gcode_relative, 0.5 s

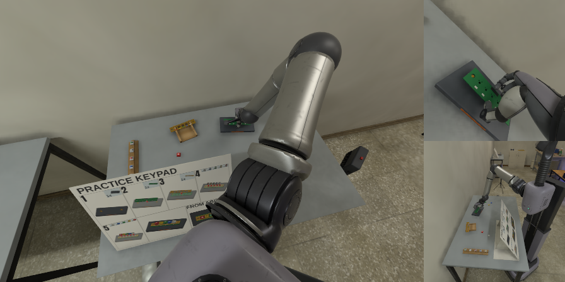R 319 -506 27, 2 1 -100, 66 -75 1, 20, tips 14 16 91, 14 60 92, 5 38 53, -8 36 47. Base. Head -50 60. Camera 93 -54 676, 33 -38 -86, -76 -65 0

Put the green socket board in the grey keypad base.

G91 G1 X-0.4 Y0.7 Z-4.6 A0.0 B0.0 C0.0 S4.5
M100 (thumb) -0.8 0.9 0.0
